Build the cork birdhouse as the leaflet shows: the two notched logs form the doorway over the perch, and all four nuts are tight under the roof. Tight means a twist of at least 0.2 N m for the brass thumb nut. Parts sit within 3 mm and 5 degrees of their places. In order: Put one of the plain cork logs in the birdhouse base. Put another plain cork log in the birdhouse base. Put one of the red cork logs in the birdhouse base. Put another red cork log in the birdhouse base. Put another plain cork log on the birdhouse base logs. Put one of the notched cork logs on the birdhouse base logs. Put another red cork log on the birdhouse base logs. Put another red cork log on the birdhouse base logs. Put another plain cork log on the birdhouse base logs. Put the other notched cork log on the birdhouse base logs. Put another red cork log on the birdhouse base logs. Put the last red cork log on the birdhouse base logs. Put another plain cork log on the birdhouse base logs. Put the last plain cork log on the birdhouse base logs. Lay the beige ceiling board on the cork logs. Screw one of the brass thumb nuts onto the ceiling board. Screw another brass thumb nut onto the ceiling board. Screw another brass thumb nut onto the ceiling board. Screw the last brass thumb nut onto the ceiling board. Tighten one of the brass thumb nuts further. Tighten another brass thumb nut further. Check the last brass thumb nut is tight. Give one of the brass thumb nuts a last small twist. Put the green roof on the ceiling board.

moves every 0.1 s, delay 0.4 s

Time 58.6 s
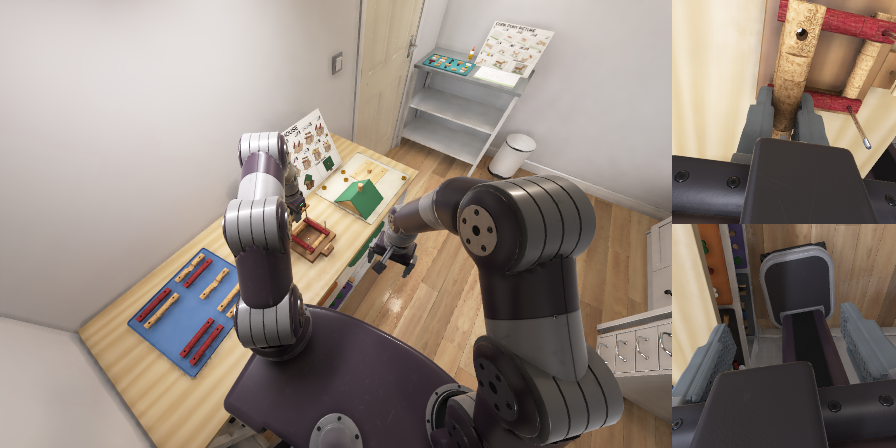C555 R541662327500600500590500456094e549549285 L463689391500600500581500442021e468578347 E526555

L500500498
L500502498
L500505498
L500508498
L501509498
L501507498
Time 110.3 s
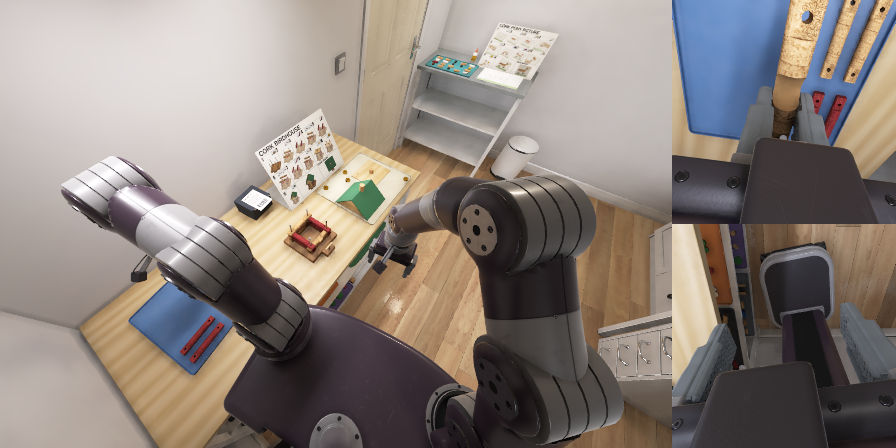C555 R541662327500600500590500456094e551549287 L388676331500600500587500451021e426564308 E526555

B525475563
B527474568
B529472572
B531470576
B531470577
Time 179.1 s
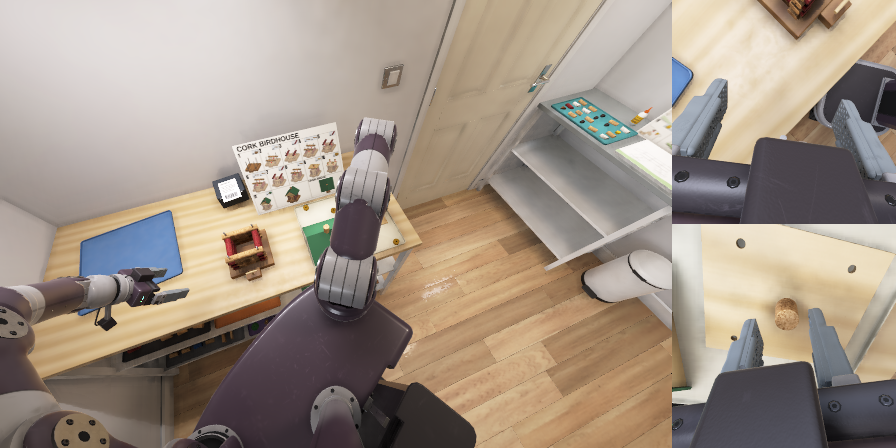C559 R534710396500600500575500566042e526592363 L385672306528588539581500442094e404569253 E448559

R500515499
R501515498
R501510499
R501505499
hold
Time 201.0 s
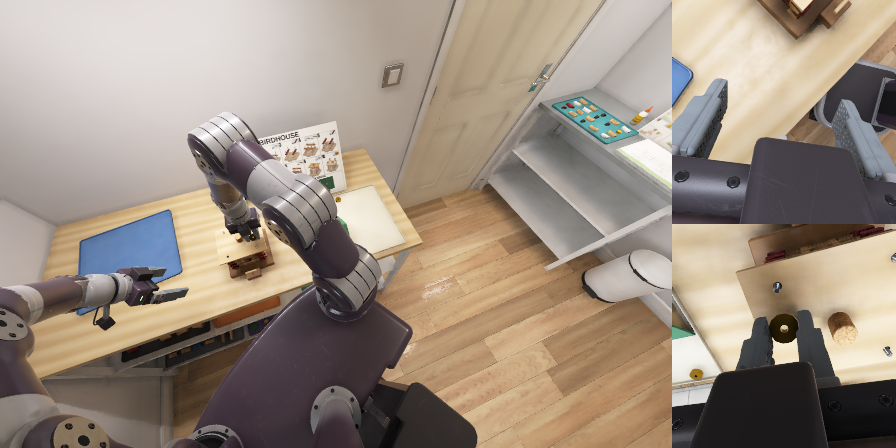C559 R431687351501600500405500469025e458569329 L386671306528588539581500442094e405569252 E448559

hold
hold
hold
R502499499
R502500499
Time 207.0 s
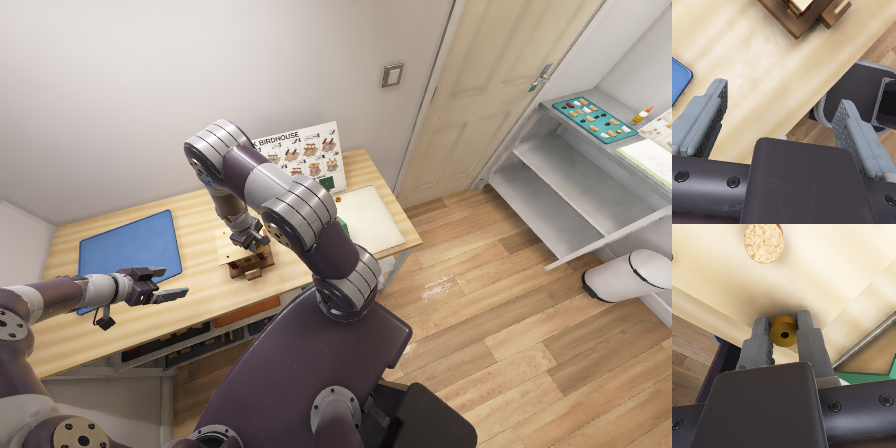C559 R433690343500600500549500587025e457569326 L386671306528588539581500442094e405569252 E448559

R500499500500559500500
R500499500500559500500
R500499500501558500500
R500499501501558500500
R500499500500557501500
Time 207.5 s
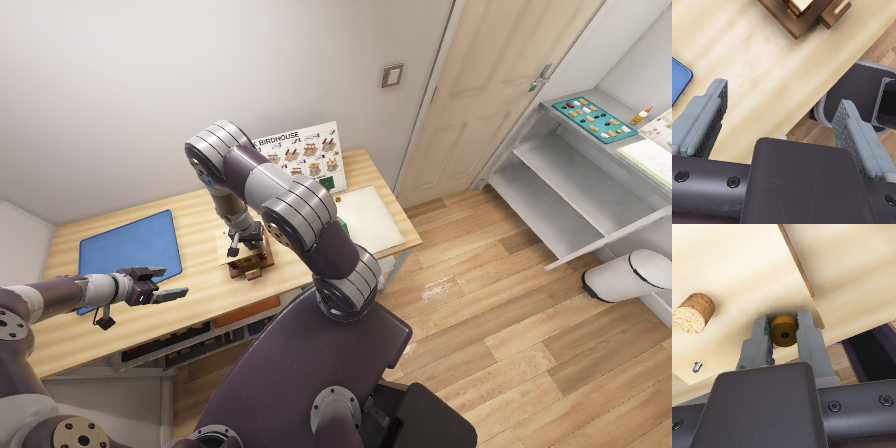C558 R433690344501600500598499483025e457569326 L386671306528588539581500442094e405569253 E448559

R499499500501555501516
R499499500501533500500
R500499500500511500500
hold
R501499499500495500500
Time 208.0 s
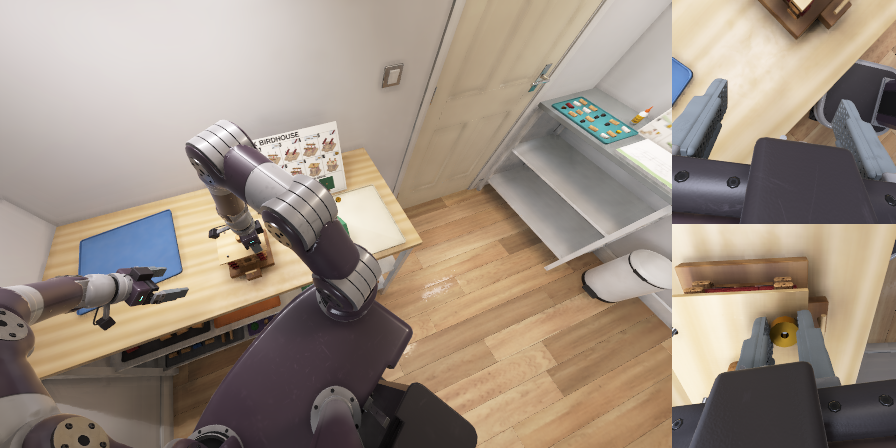C558 R434690344500600500527500404025e457569326 L386671306528588539581500442094e405569253 E448559

R502499498500474500500
R501499499500453500500
R501499499500444500500
R501499499500442500500
R501499499500442500500
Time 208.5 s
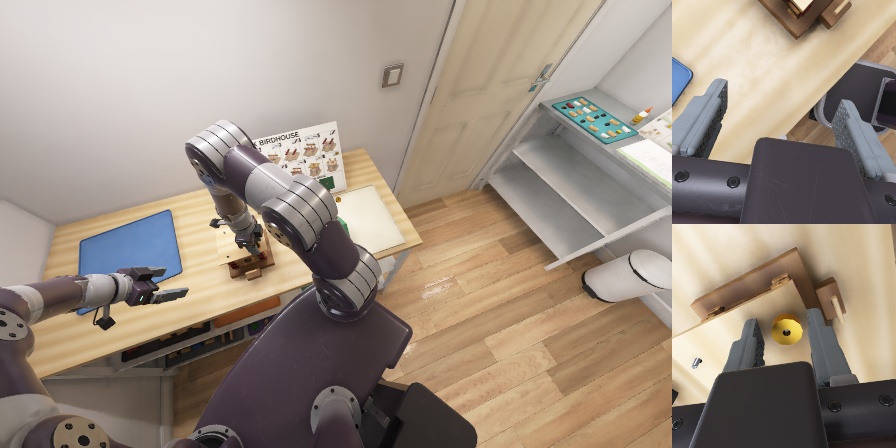C559 R433690344500600500517500401041e457569326 L386671306528588539581500442094e405569253 E448559

R501499499500442500500
R500499499500442500500
R500499499500442500500
R501499500500442500500
R501499500500443500500
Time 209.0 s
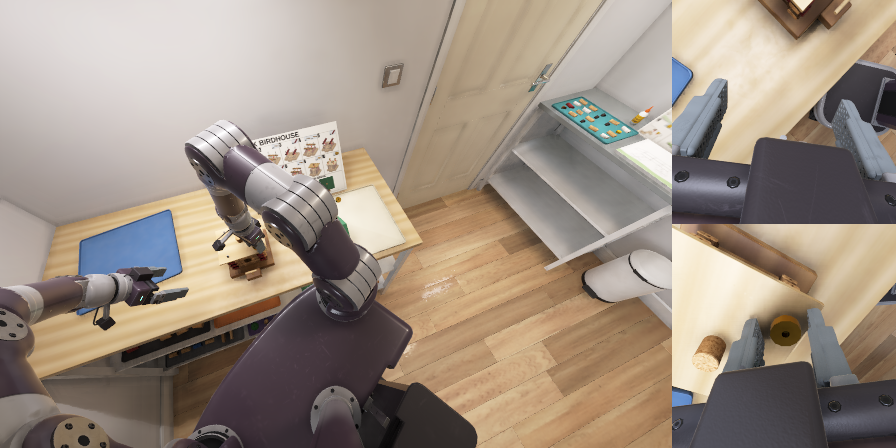C559 R434690343500600500595500468041e457569326 L386671306528588539581500442094e405569253 E448559

R501499500500443500500
R501499500500442500500
R501499500500441500500
R501498499500442500500
R501498499500443500500
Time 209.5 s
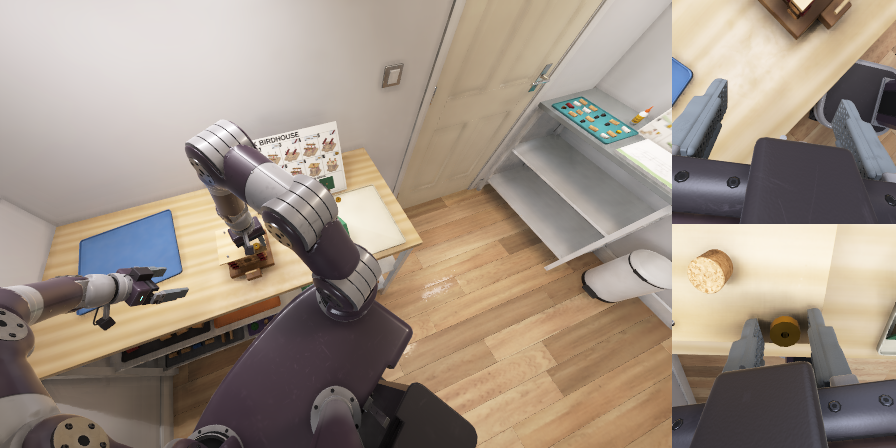C559 R433690343500600500570500571041e457569326 L386671306528588539581500442094e405569253 E448559

R501499499500442500500
R501499499501442500500
R500499499501442500500
R500499499500442500500
R501499500500442500500
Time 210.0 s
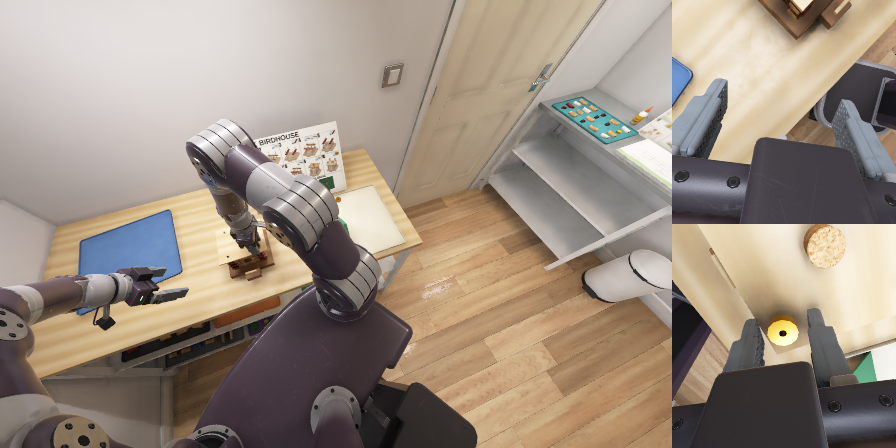C559 R434690344500600499465500594041e458569326 L386671306528588539581500442094e405569253 E448559

R501499500500443500500e497499502 Le499502501
R501499499500447500500
R501500499500467500500
R501500499500489501500
hold
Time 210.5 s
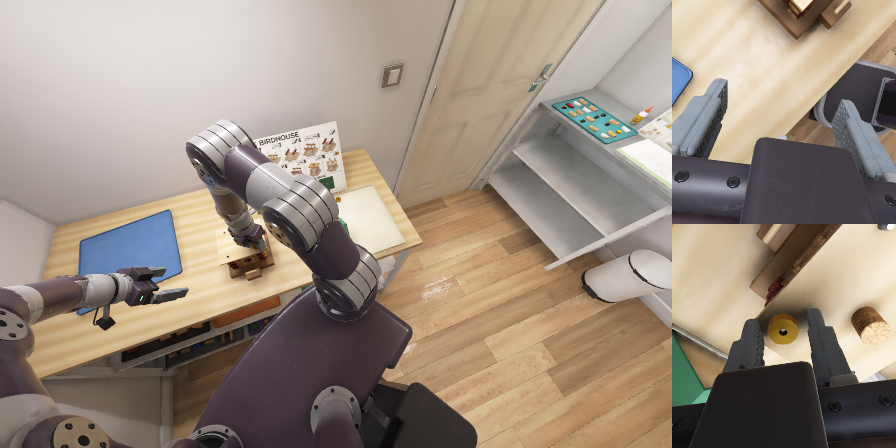C559 R434690344500600500400500509041e457569326 L386671306528588539581500442094e405569253 E448559

hold
R501499499500501500480
R502499498500504500500
R502499499500525500500
R502499499500547499500
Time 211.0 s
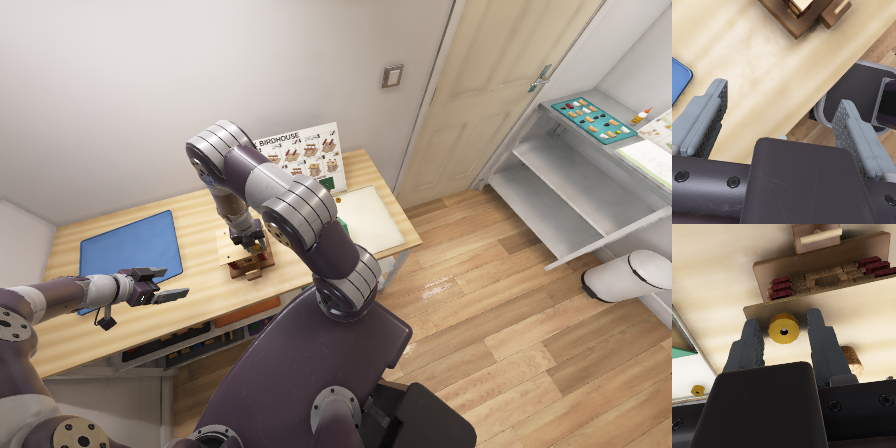C559 R434690343500600499405500469041e457569326 L386672306528588539581500442094e405570253 E448559

R502499499500557499500
R502500499500557500493
R502500499500558500504
R501500499500558500500
R501500499500558500500
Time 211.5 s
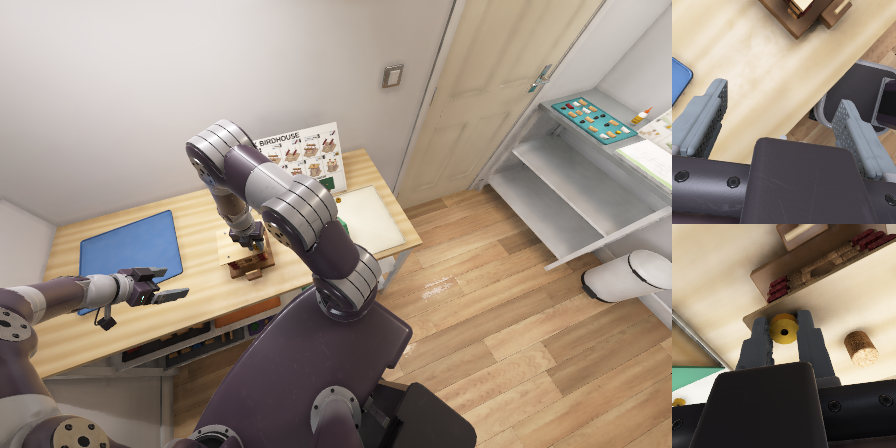C559 R434690343500600500402500518025e458569326 L386672306528588539581500442094e406570253 E448559

R500500499500558500500
R501500499500558500500
R501500499500558500500
R501500500500558500500
R501500500500558500500
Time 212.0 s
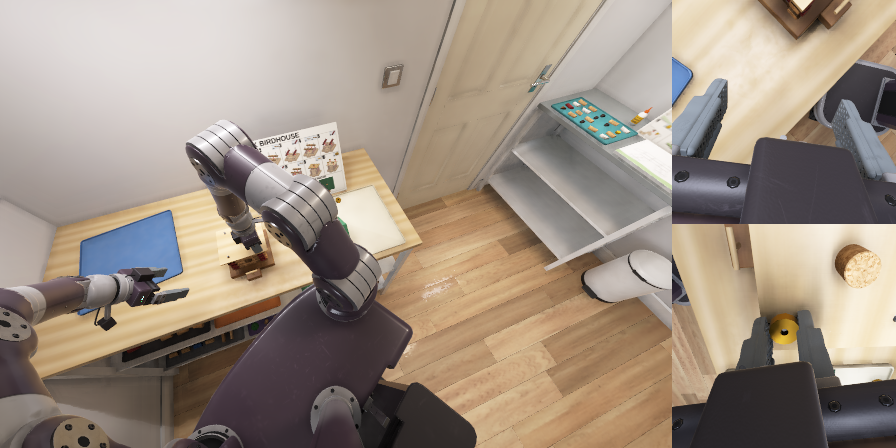C559 R434690343500600500473500596025e457569326 L386672306528588539581500442094e405570253 E448559

R501500500500558500500
R501500500500558500500
R501500500500558500500
R502500500500558500500
R502500500500558500500
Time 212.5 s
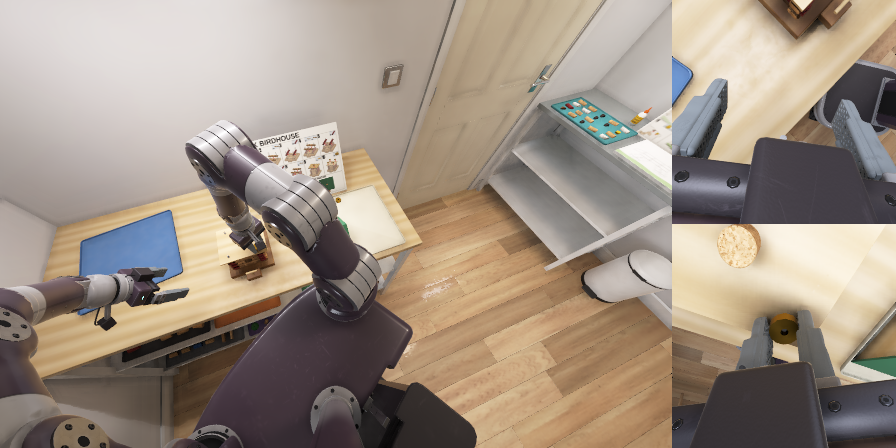C558 R434691343500600500575500566025e457569326 L386672306528588539581500442094e405570253 E448559

R502500500500558500500
R502500500500558500500
R502500500500558500500
R502500500500558500500
R502500500500554500515
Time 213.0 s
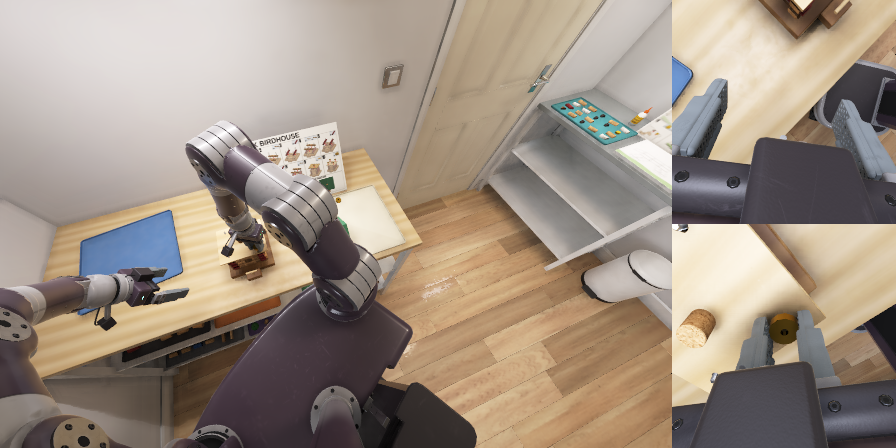C558 R434691343500600500592500461025e458570326 L386672306528588539581500442094e406570253 E448559

R502500500500533500500
R501499500500511500500
hold
R500499499501496500500
R501499499501475500500
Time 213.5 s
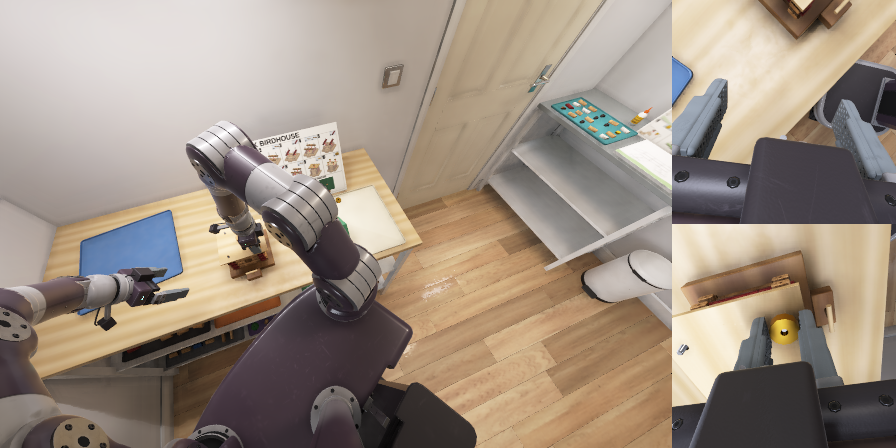C559 R434691343500600500513500401040e458570326 L386672306528588539581500442094e405570253 E448559

R501498499500453500500
R500498499500443500500
R500499499500442500500
R501500500500441500500
R501500500500442500500
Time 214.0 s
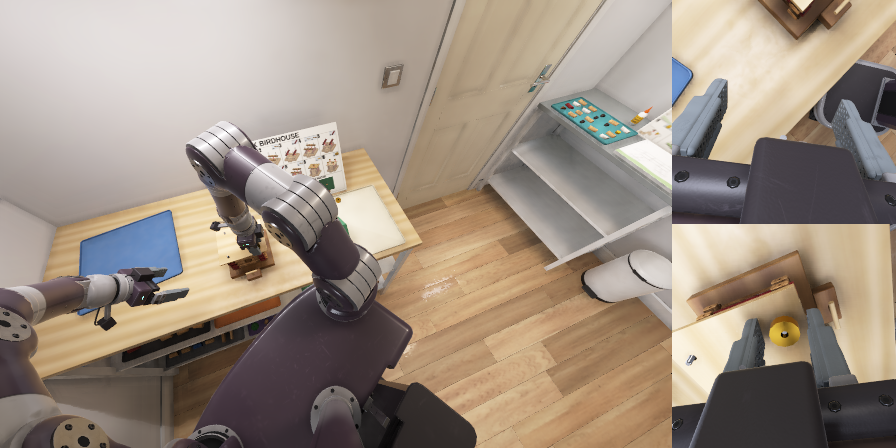C559 R434691343500600500535500406040e457570326 L386672306528588539581500442094e405570253 E448559

R500500499500443500500
R500499499500442500500
R501499499500442500500
R501499499500442500500
R501499499500442500500
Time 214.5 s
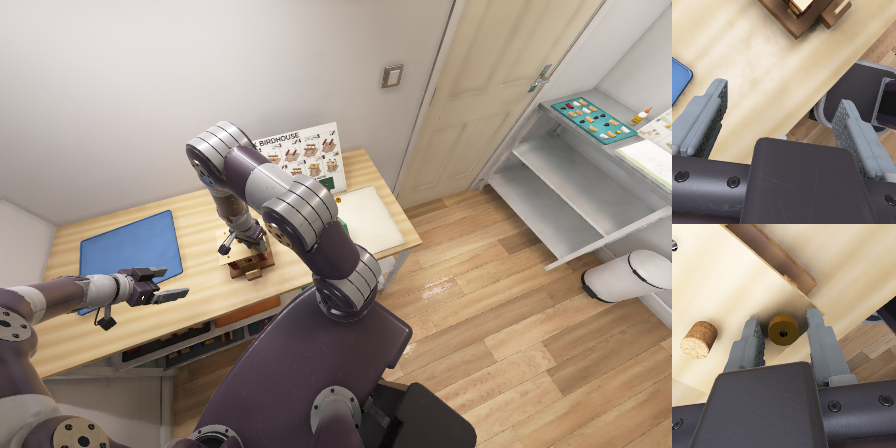C559 R434691343500600500599500490040e457570326 L386672306528588539581500442094e405570253 E448559

R501499499500442500500
R500499499500443500500
R500499500500442500500
R501499500500442500500
R501499499501442500500
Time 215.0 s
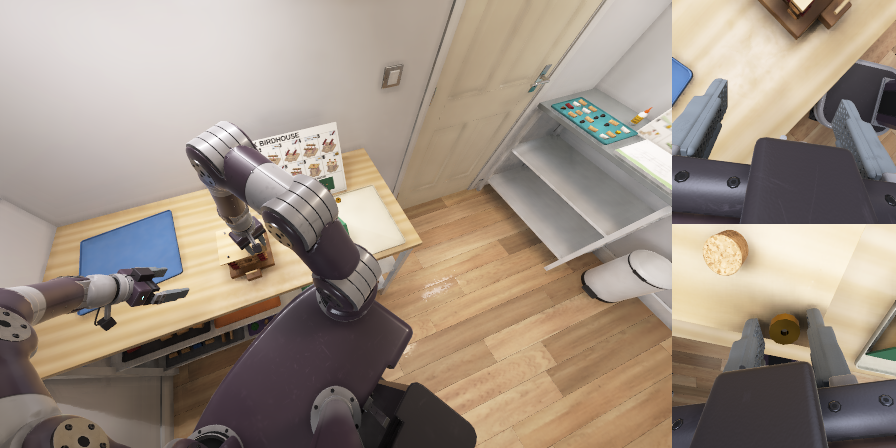C559 R434691343500600500552500585040e457570326 L386672306528588539581500442094e405570253 E448559

R501499499501442500500
R501500499500442500500
R501500499500442500500
R501499499500442500500
R501499499500443500500
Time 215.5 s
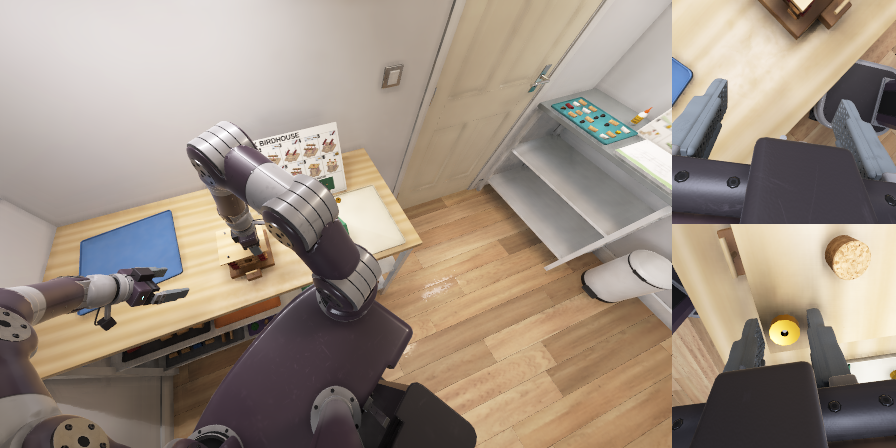C559 R434691343500600500445500584040e457570326 L386672306528588539581500442094e405570253 E448559

R501500499500446500500
R501500499500466500500
hold
hold
hold
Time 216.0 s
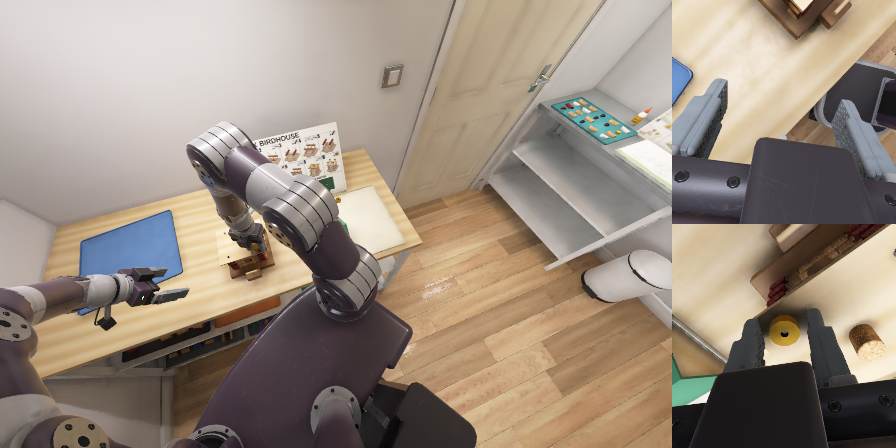C559 R434691343500600499401500488040e457570326 L386672306528588539581500442094e405570253 E448559

R501498500501500500481
R501498500501504500500
R501498500500525501500
R501499499500547501493
R501499499500557500500
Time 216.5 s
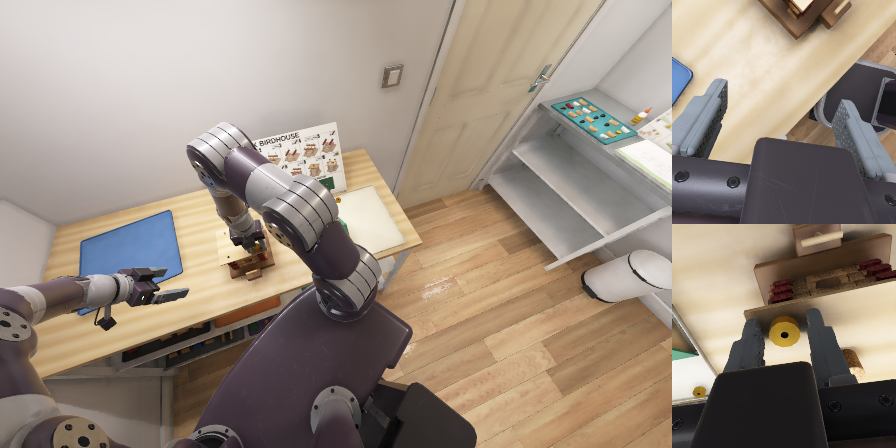C559 R434691343500600500405500469040e457570326 L386672306528588539581500442094e405570253 E448559

R501499499500558500500
R501499499500558500504
R501499499500557500500
R501499499500557500500
R501499499500558500500
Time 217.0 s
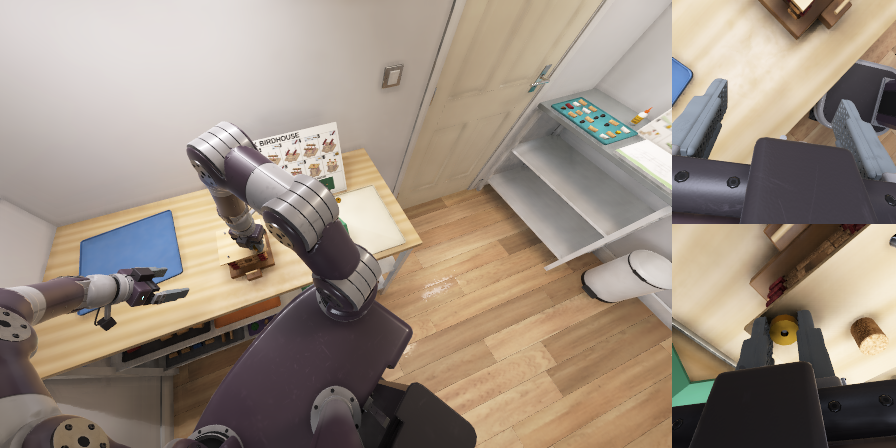C559 R434691343500600500408500539025e458570326 L386672306528588539581500442094e405570253 E448559

R501499499500558500500
R501498499500558500500
R501498499500558500500
R501498499500558500500
R501498499500558500500
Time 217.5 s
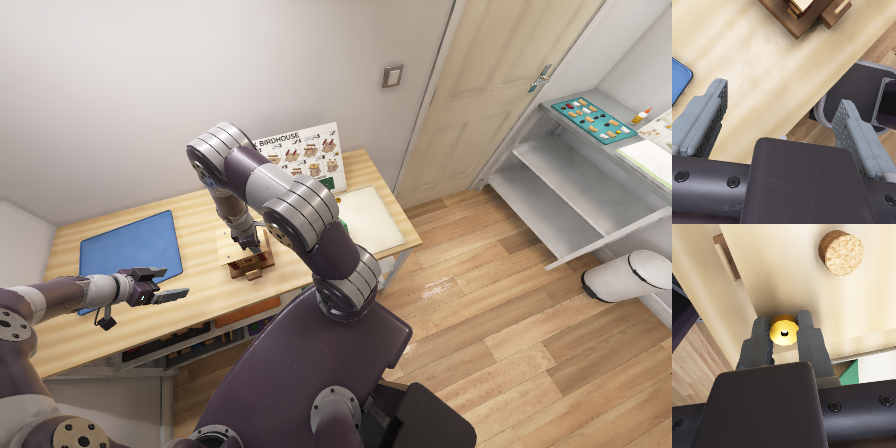C559 R434691343500600500495500600025e458570326 L386672306528588539581500442094e405570253 E448559

R501498499500559500500
R501499499500559500500
R501499499500558500500
R501499498500557500500
R501499499500558500500
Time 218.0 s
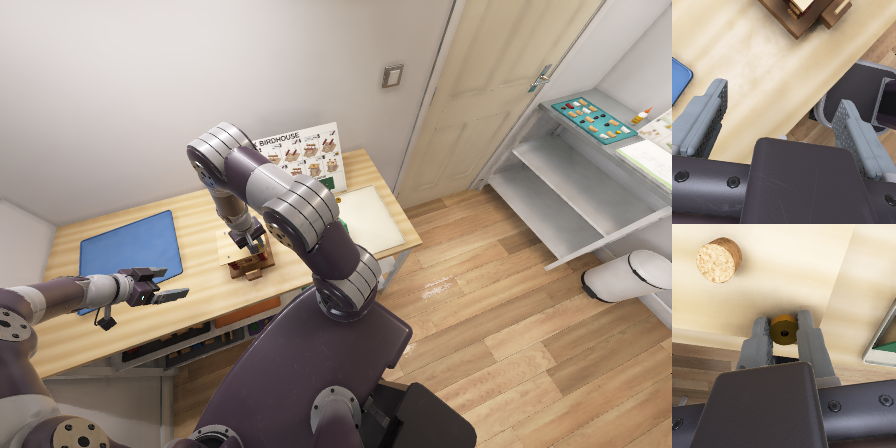C559 R434691343500600500588500548025e458570325 L386672306528588539581500442094e406570252 E448559

R501499499500558500500
R501499499501558500500
R501499499501558500500
R501499499500554500515
R501499499500534500500
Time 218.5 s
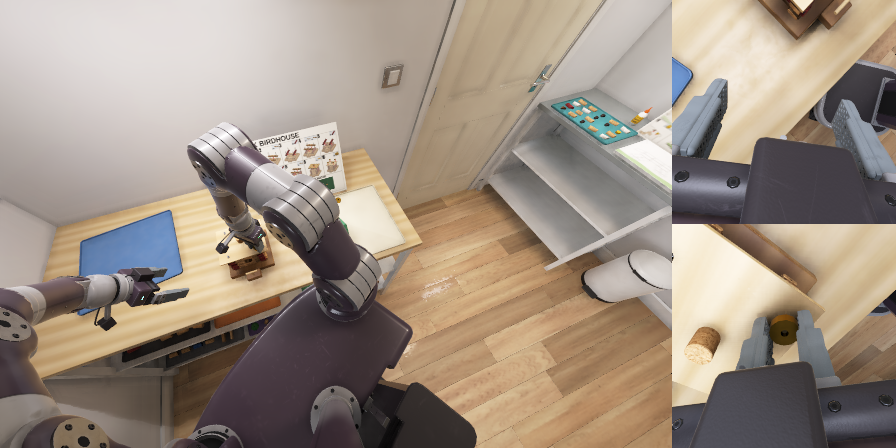C559 R434691343500600499581499441025e458570326 L386672306528588539581500442094e405570253 E448559

hold
hold
R500499499500495500500
R500500499500475500500
R501500499500453501500
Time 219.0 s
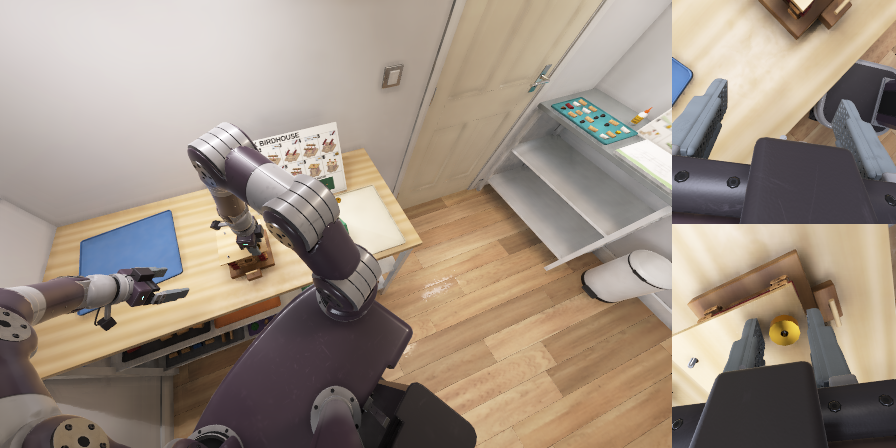C559 R434691343500600500508500400040e458570326 L386672306528588539581500442094e405570253 E448559

R501499499500444501500
R501499499500442500500
R501499499500442500500
R501499500500442500500
R501499500500442500500
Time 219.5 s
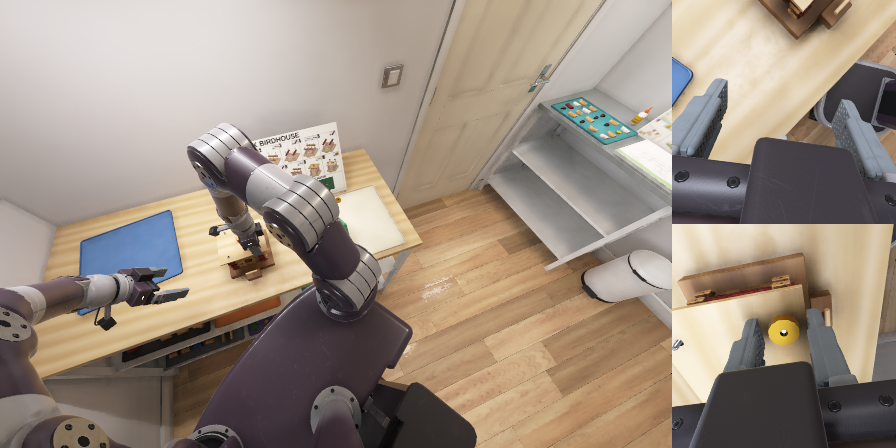C559 R434691343500600500554500416040e458570326 L386672306528588539581500442094e405570253 E448559

R500499499500442500500
R500499499500442500500
R500499499500441500500
R501499500500441500500
R501499500500442500500
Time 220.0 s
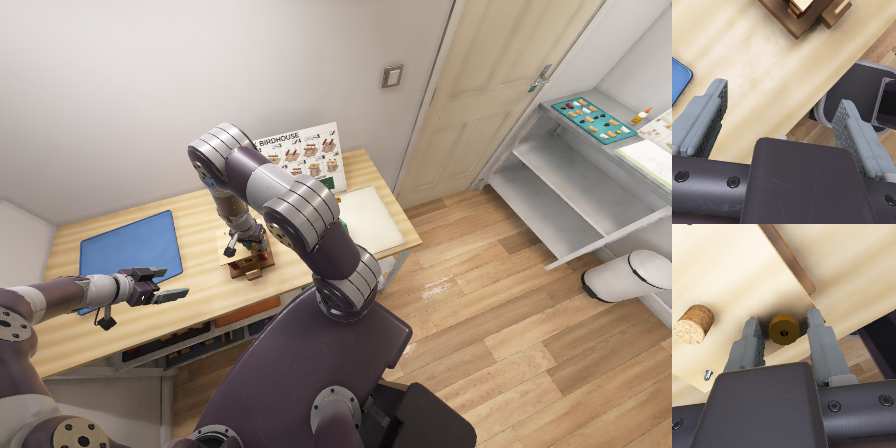C559 R434691343500600500599500512040e458570326 L386672306528588539581500442094e405570253 E448559

R501499500500443500500
R501500500500442500500
R501500499500442500500
R501499498500442500500
R501498499501442500500
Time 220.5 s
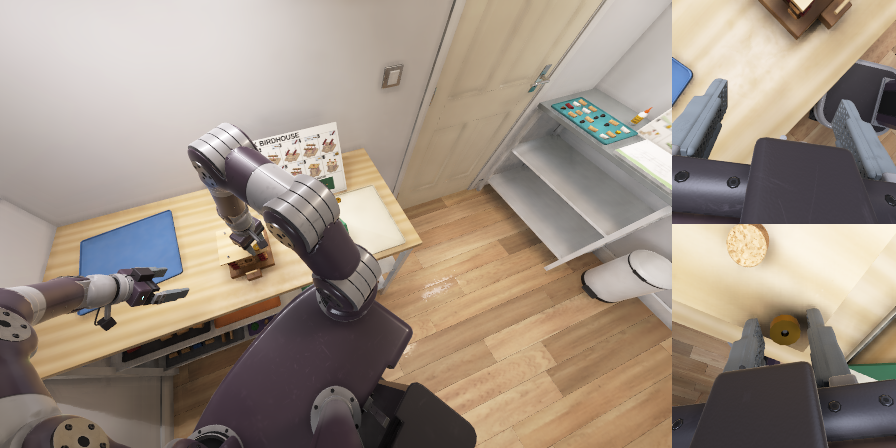C559 R434691343500600500531500595040e458570326 L386672306528588539581500442094e405570253 E448559

R501499500501443501500
R501499499500442500500
R501499499500442500500
R501499499500442500500
R501499499500447500500
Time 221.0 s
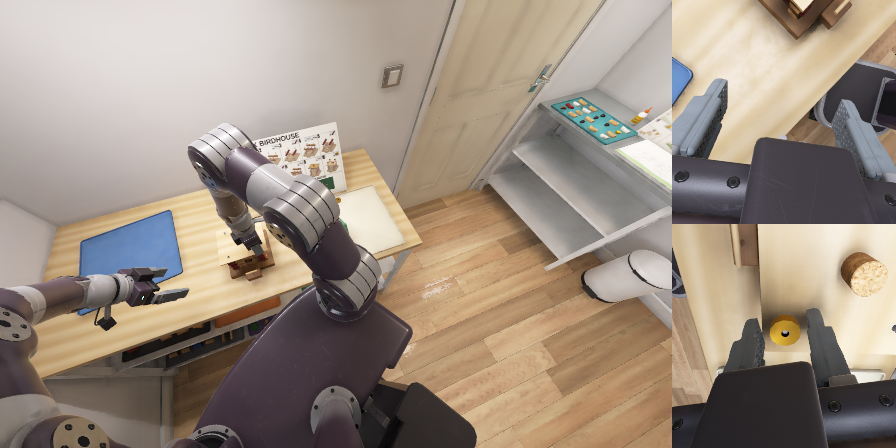C559 R434691343500600500428500570040e458570326 L386672306528588539581500442094e405570253 E448559

R500499499500467500500
R500499500500488500500
hold
R501500499
R501500499500501501481
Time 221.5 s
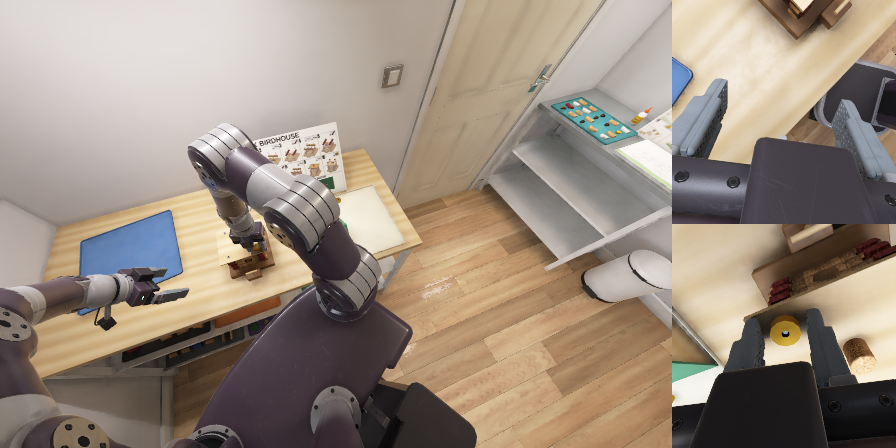C559 R434691343500600500404500473040e458570325 L386672306528588539581500442094e405570253 E448559

R501499499
hold
R501499499500500500493
R501499499500504500500
R501499499500525500504
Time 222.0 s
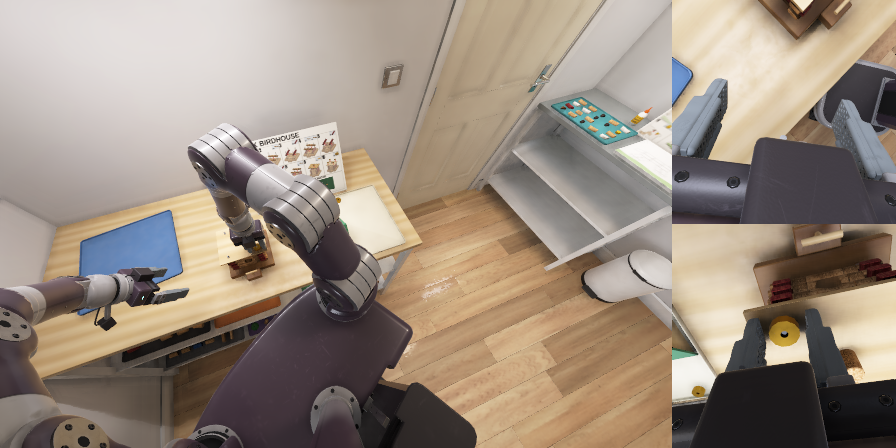C559 R434691343500600500405500469025e458570326 L386672306528588539581500442094e405570253 E448559

R501498499500547500500
R502498499500556500500
R502498499500558500500
R502498499500558500500
R502498499500557500500
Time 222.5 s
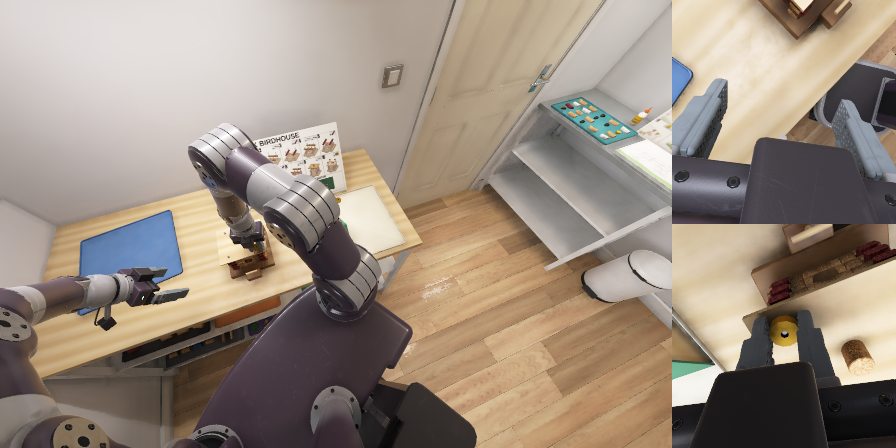C559 R434691343500600500400500507025e458570326 L386672306528588539581500442094e405570253 E448559

R502499499500558500500
R501499498500558500500
R501498498499558500500
R501498499499558500500
R501498499500557500500
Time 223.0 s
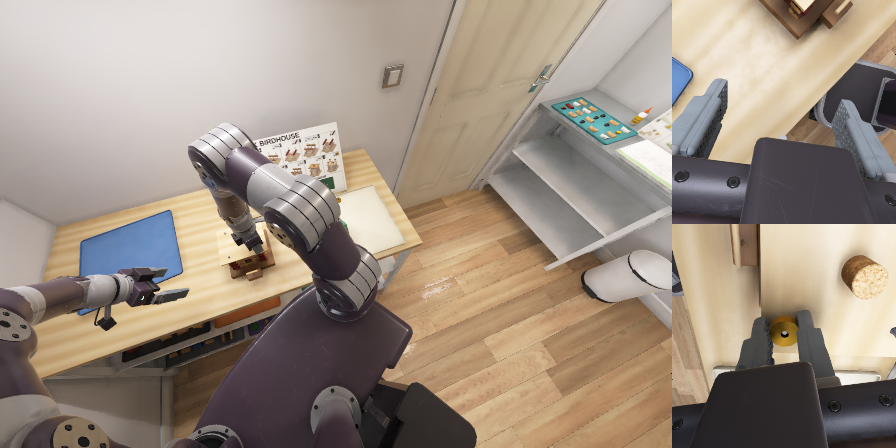C559 R434691343499600501463499593025e458570325 L386672306528588539581500442094e406570252 E448559

R501499499500557500500
R501499499500558500500
R501499499500559500500
R501499499500558500500
R500499499500558500500
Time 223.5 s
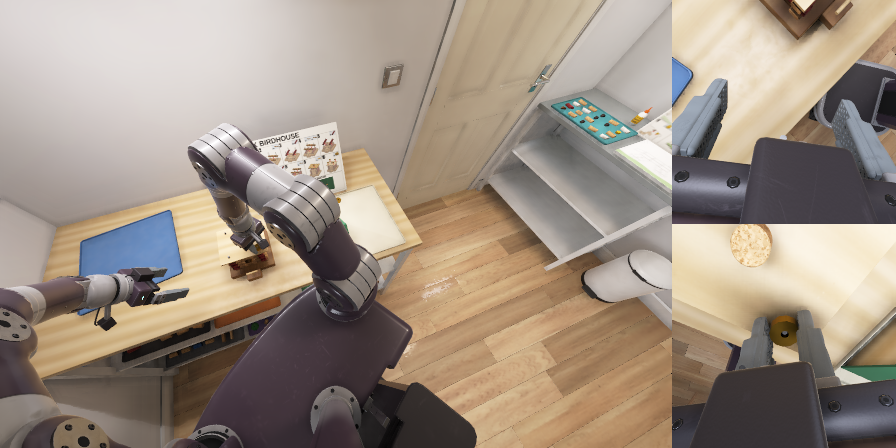C559 R434691343500600500567500574025e458570325 L386672306528588539581500442094e405570252 E448559

R500499499500557500500
R500499499500558500500
R500499499500558500500
R500499498500558500500
R500499498500558500500
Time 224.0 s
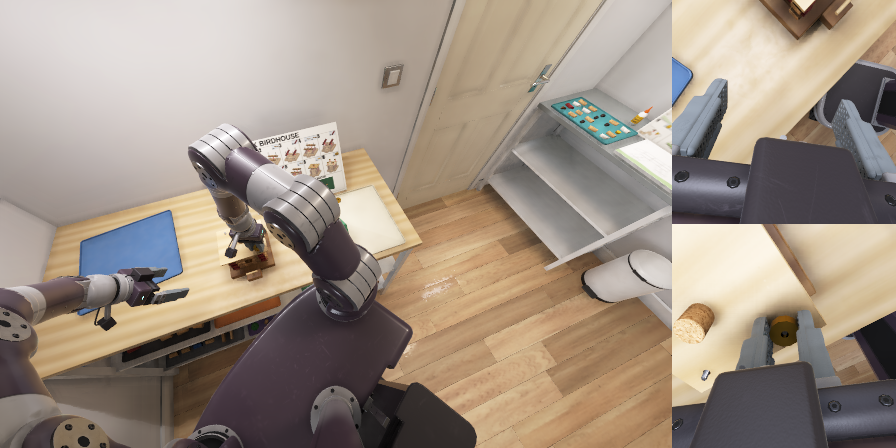C559 R434691343501600500596499471025e458571325 L386671306528588539581500442094e405570253 E448559

R500499499500553500515
R500499499501533500500
R500499499501512500500
R500499499500502501500
hold
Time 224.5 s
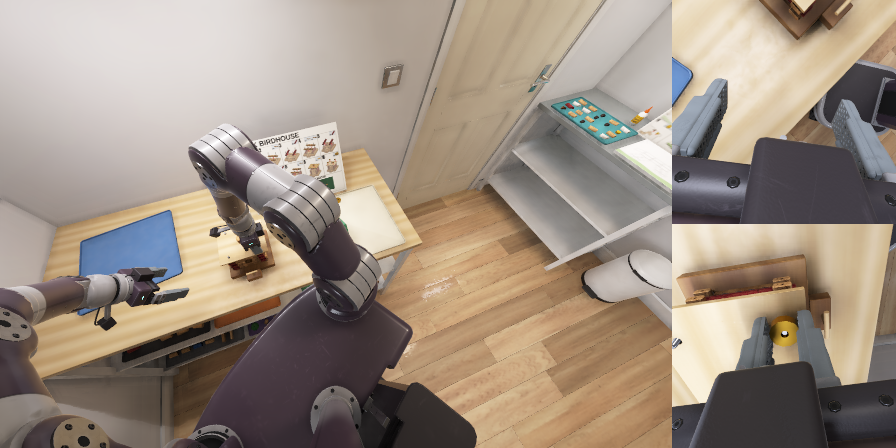C559 R434691343500600499519499402025e458571325 L386672306528588539581500442094e405570253 E448559

hold
hold
hold
R503498500500498500500
R511489507500492500500
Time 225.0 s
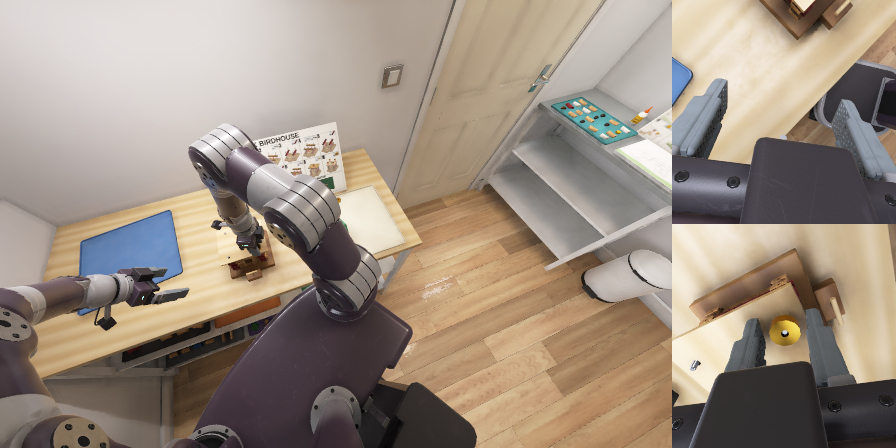C559 R434691343500600500508500400040e458570325 L386672306528588539581500442094e405570253 E448559

R520482515500484500500
R529488524500476500500
R536498531500469499496
R538507533500466499500
R537512532500466500500
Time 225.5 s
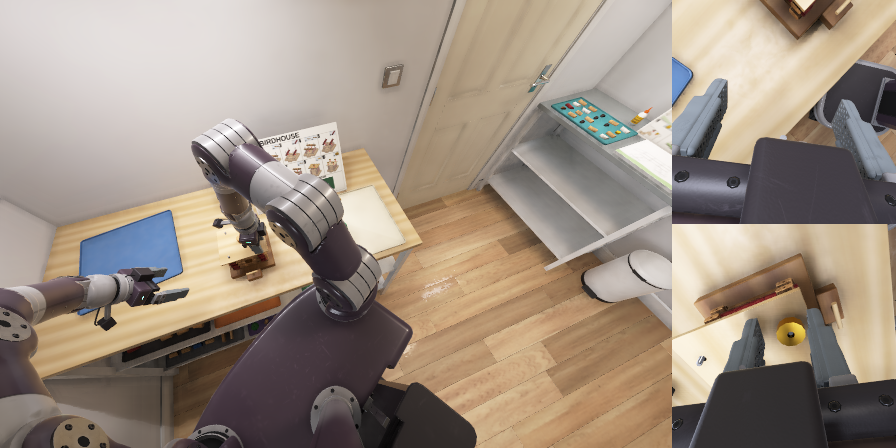C558 R439687346500600500521500402040e463567327 L386672306528588539581500442094e406570253 E448559

R538513532501467500500
R540513532501467499500
R538513531501466499500
R537513531501466500500
R537513531501467500500
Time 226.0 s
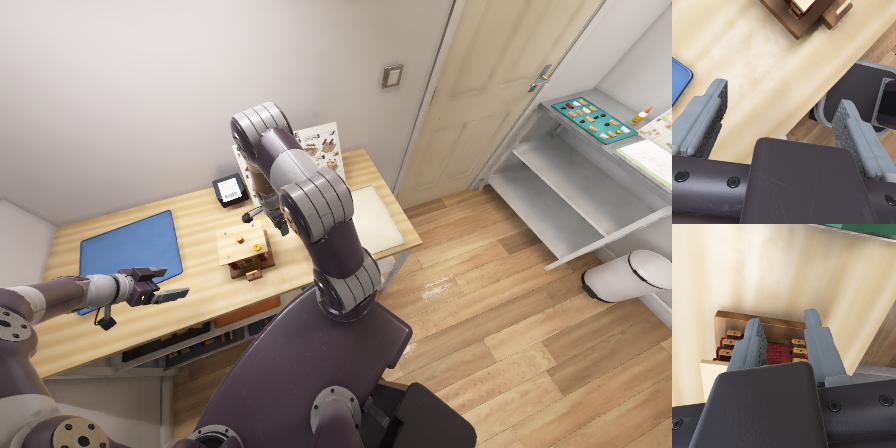C559 R458691364499600499574500433036e475570340 L386672306528588539581500442094e405570252 E448559

R537514531501467499500
R538514533501467499500
R539514533501467499500
R540513533501466500500
R539513531501467500500
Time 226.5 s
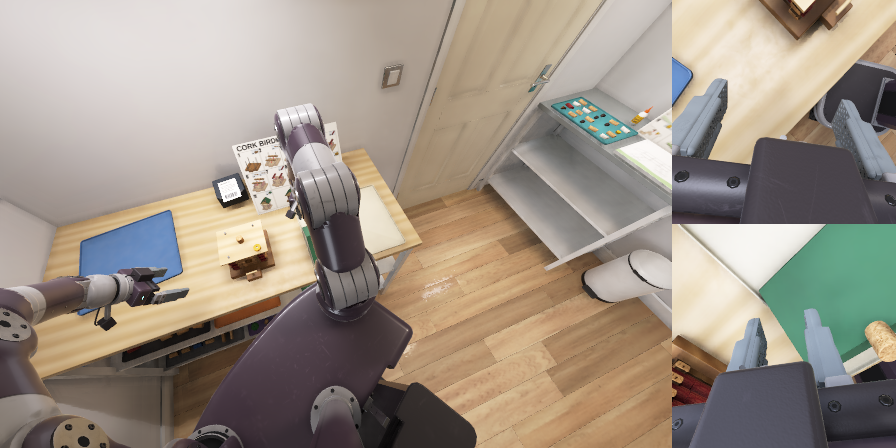C559 R479699382500600499600500491036e488578353 L386671306528588539581500442094e405570252 E448559

R533513526501472499500
R524513520501479499500
R514513512502487499500
R506512504502494499500
R502507501
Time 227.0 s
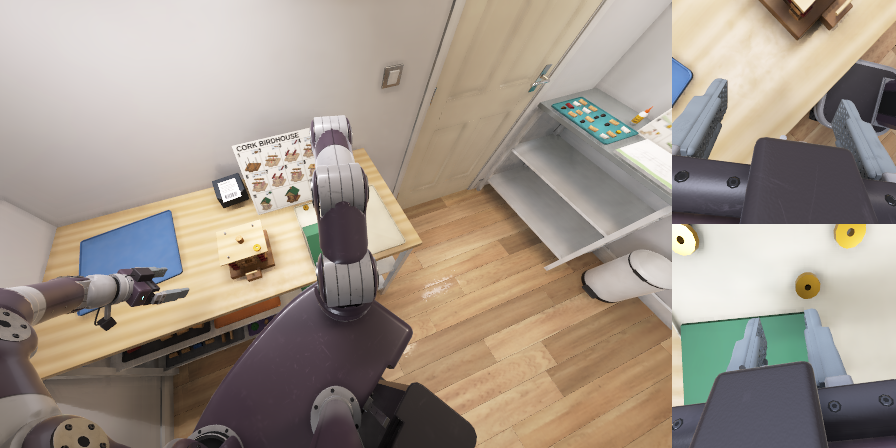C559 R499707399499600499587501550036e502591361 L385671306528588539581500442094e405570252 E448559

hold
hold
R500498499500500500500
hold
R500499499
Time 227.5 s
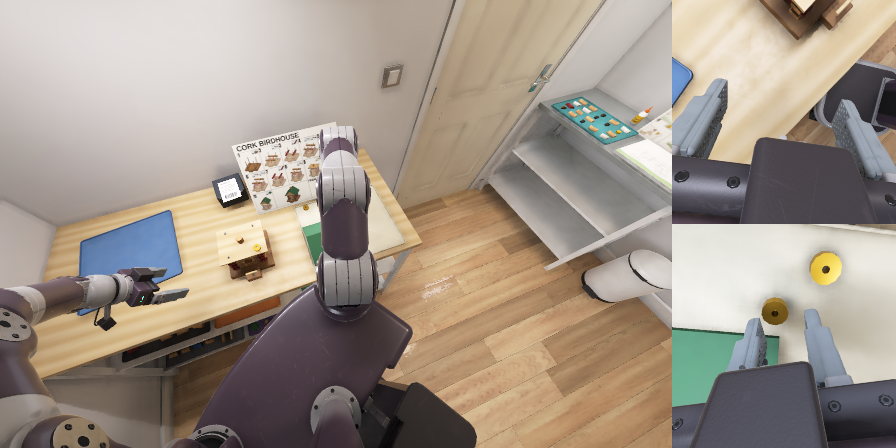C559 R503712403500600500580500560036e505597363 L386672306528588539581500442094e405570252 E448559

hold
R496499497
R493500496
R495502497
R498504498
R500506499
R500508499
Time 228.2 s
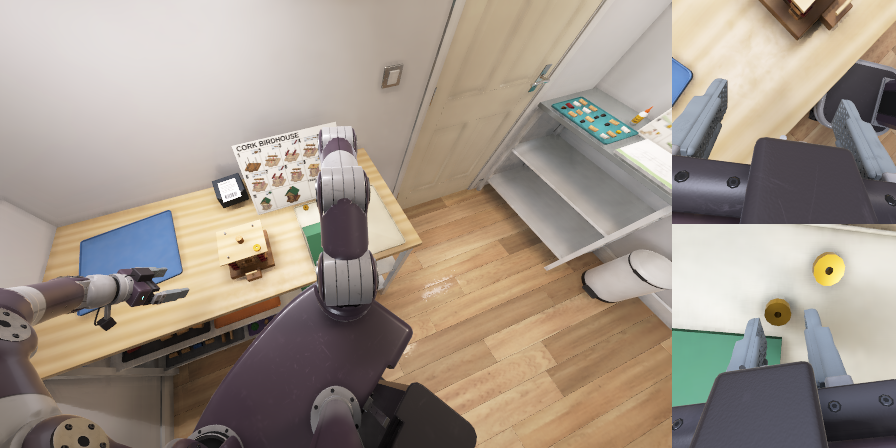C559 R501712402500600500580500560036e503597363 L385671306528588539581500442094e405570252 E448559

R500510498
R500510498
R501507499
R501504498
hold
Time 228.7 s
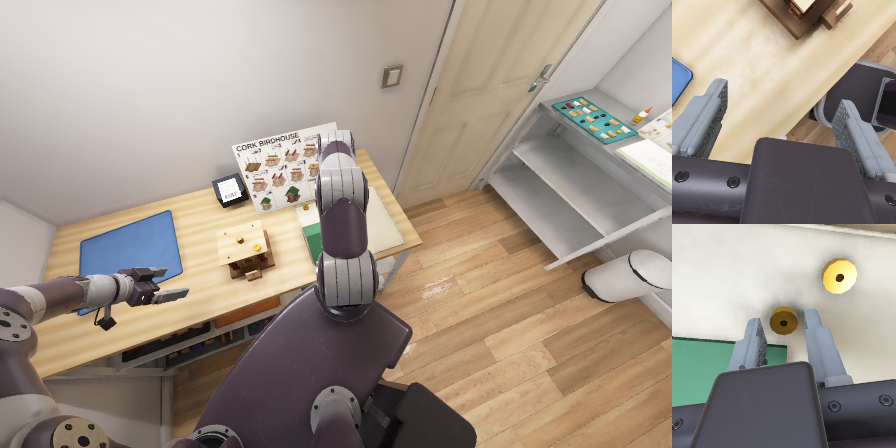C559 R500717402500600500580500560036e503601363 L386671306528588539581500442094e405570252 E448559

R500499499500500500464
hold
hold
hold
R500497498
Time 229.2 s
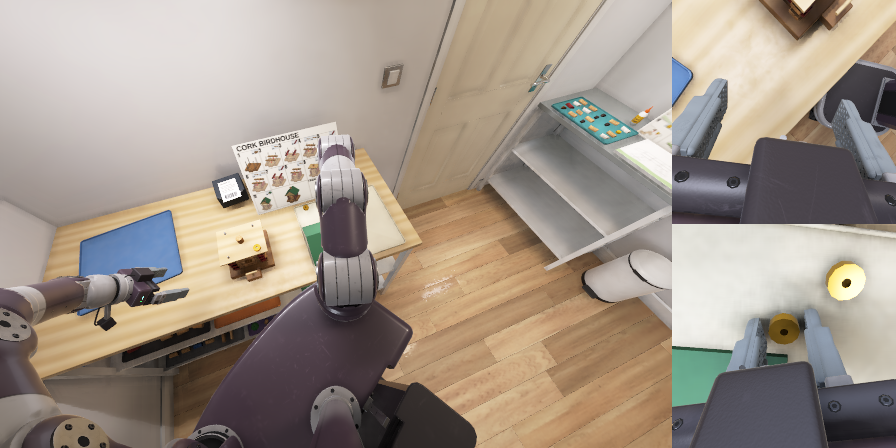C559 R501719402500600500580500560025e503603364 L386671306528588539581500442094e405570252 E448559

R498488496501497500500
R492479492501493500500
R479475483500482500500
R468477474499471500500
R463478470499465500500
R462478469499462500500
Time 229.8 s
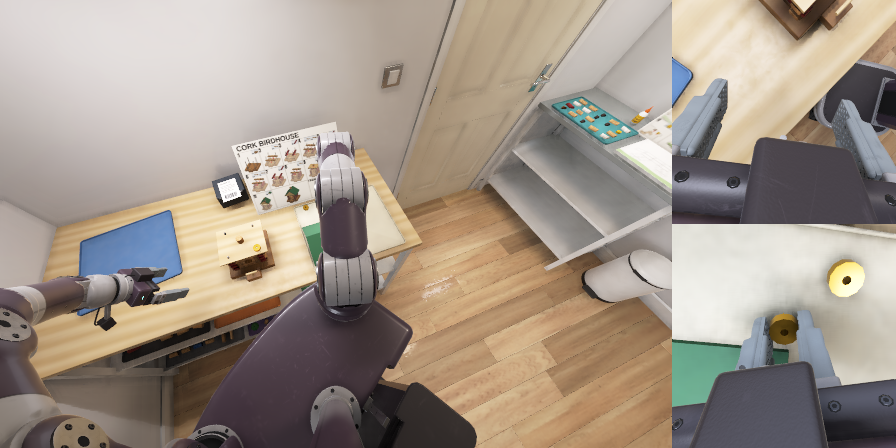C559 R499715400500600501576499564025e502598362 L385672306528588539581500442094e405570252 E448559

R462478468499462500500
R462479467499461501500
R461480469499461501500
R461482471499462500500
R460481470499461500500
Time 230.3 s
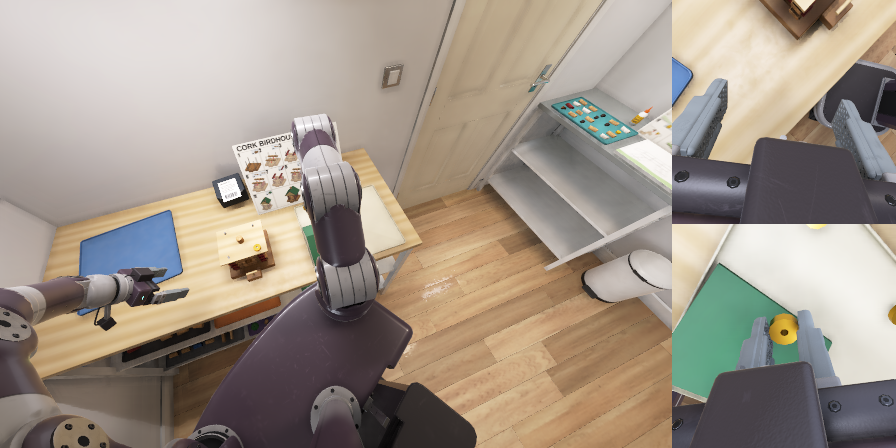C559 R479703385501600501522499598025e488583354 L386672306528588539581500442094e405570252 E448559

R458480468499460500500
R458480467499461501500
R459480466499461501500
R460482466499461500500
R459484467499461500500
